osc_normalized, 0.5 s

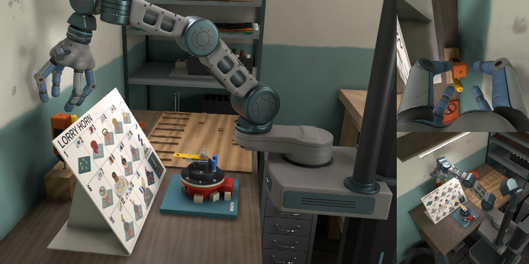R 729 177 274, 32 6 -94, 69 -70 19, 69, tips 0 -44 157, 44 0 157, 0 44 157, -44 0 157. Base. Camera 260 1147 582, 11 -93 -36, -99 -12 2

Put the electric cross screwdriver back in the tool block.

[-0.507, -0.094, 0.427, 0.012, -0.148, 0.359, -0.02, 0.000, -0.045, 0.000, 0.033, 0.000, 0.000, 0.000, 0.044, 0.000, -0.037, 0.000, 0.000, 0.000, 0.000, 0.000]
